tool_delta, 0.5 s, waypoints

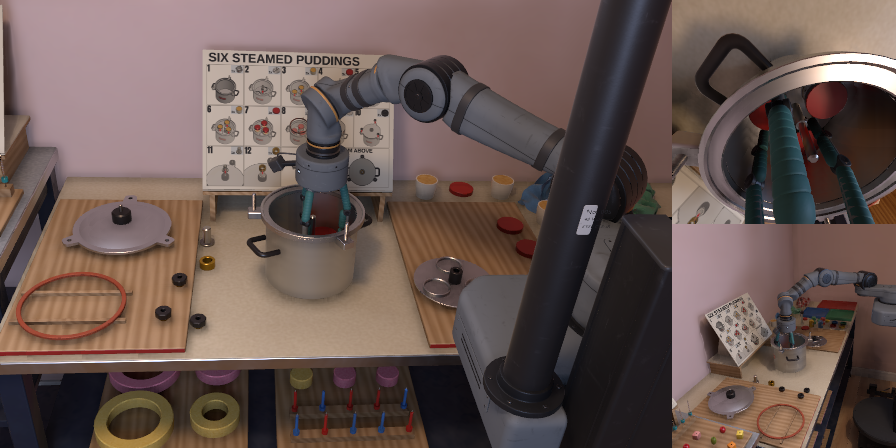R 15 794 1184, 0 100 0, 53 0 -85, 77. Base. Camera 864, 4 54 84, 100 -7 0

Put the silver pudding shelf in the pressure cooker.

R501500377500500500500 B500500500
